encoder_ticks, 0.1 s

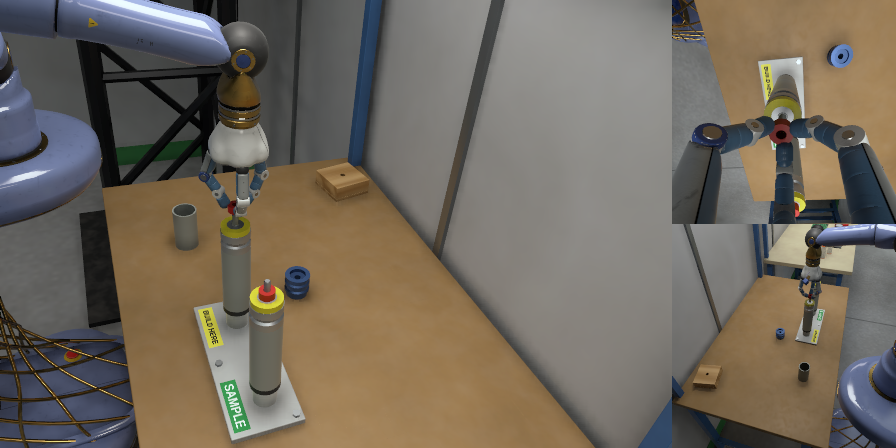R joints -93 -56 -109 87 -52 78 25, 410 -362 276, -3 4 -100, 80 -60 -5, 17, tips 0 -19 145, 13 8 144, -13 8 143. Torso joints 586. Base. Camera 212 -1103 791, 37 72 -58, 91 -40 9
990,1413,803,3037,1461,2933,2338,17,0,-19,145,13,8,144,-13,8,143,586,0,0,2048

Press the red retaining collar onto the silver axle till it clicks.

990,1408,799,3043,1456,2924,2341,2,0,-11,141,4,2,139,-5,2,139,586,0,0,2048
